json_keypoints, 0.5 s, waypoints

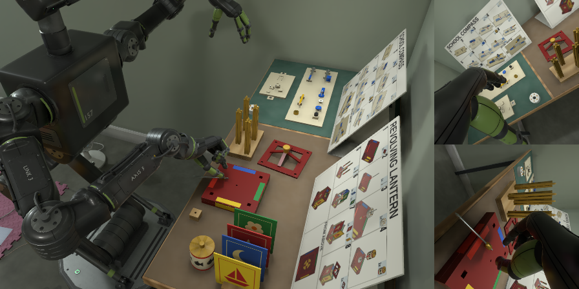R 479 1 850, 62 7 -78, -11 99 0, 11, tips 15 28 124, 15 65 125, 6 43 75, -10 40 66, -22 39 59. L 350 384 1057, 0 0 -100, -100 0 0, 96, tips 15 12 123, 21 -106 124, 4 -106 125, -13 -107 122, -28 -104 102. Base. Camera 747 -643 1540, -30 70 -65, 92 38 -2
{"right": {"points": [404.3, -7.5, 943.4, 480.6, -14.7, 849.9, 477.2, 15.9, 849.8], "thumb": [14.8, 28.4, 124.1], "index": [15.4, 65.3, 125.1], "middle": [6.2, 43.3, 74.8], "ring": [-9.7, 40.2, 65.8], "little": [-21.6, 38.7, 59.2]}, "left": {"points": [350.5, 384.1, 1177.2, 292.3, 383.9, 1057.3, 408.3, 383.8, 1057.1], "thumb": [15.0, 12.0, 123.1], "index": [21.1, -105.6, 124.2], "middle": [4.0, -106.2, 125.3], "ring": [-12.6, -106.9, 121.5], "little": [-28.1, -104.4, 102.2]}, "base": [0.0, 0.0, 0.000]}

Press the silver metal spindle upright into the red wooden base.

{"right": {"points": [377.1, -13.9, 908.4, 473.9, -13.6, 835.8, 469.4, 16.8, 836.5], "thumb": [15.0, 29.1, 124.1], "index": [15.2, 65.4, 125.1], "middle": [6.1, 43.1, 74.7], "ring": [-9.8, 40.2, 66.0], "little": [-21.4, 38.7, 59.2]}, "left": {"points": [350.3, 383.8, 1177.3, 292.2, 383.7, 1057.4, 408.2, 383.6, 1057.3]}, "base": [0.1, 0.1, 0.000]}
